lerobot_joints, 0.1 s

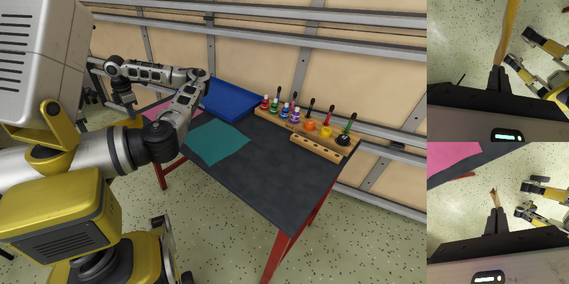R joints 95 38 -79 109 98 -102 -37, 398 -129 165, 0 0 -100, -94 -33 0, 2. L joints 111 24 -94 114 -71 87 18, 338 40 165, 0 0 -100, -94 -34 0, 2. Torso joints 254. Base. Camera -391 -235 648, 72 -22 -66, -31 -95 -3
{"right_j1.pos": 94.8, "right_j2.pos": 38.2, "right_j3.pos": -79.1, "right_j4.pos": 109.4, "right_j5.pos": 98.4, "right_j6.pos": -101.8, "right_j7.pos": -36.9, "right_grip.pos": 2, "left_j1.pos": 110.6, "left_j2.pos": 24.5, "left_j3.pos": -94.1, "left_j4.pos": 114.2, "left_j5.pos": -70.9, "left_j6.pos": 86.5, "left_j7.pos": 18.2, "left_grip.pos": 2, "t1.pos": 254.5, "forward.pos": 0.0, "left.pos": 0.0, "turn_left.pos": 0.0}

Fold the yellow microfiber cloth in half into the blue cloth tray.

{"right_j1.pos": 94.8, "right_j2.pos": 38.5, "right_j3.pos": -79.1, "right_j4.pos": 109.7, "right_j5.pos": 98.4, "right_j6.pos": -101.8, "right_j7.pos": -36.9, "right_grip.pos": 4, "left_j1.pos": 110.6, "left_j2.pos": 24.4, "left_j3.pos": -94.2, "left_j4.pos": 114.2, "left_j5.pos": -70.9, "left_j6.pos": 86.6, "left_j7.pos": 18.2, "left_grip.pos": 4, "t1.pos": 254.5, "forward.pos": 0.0, "left.pos": 0.0, "turn_left.pos": 3.1}
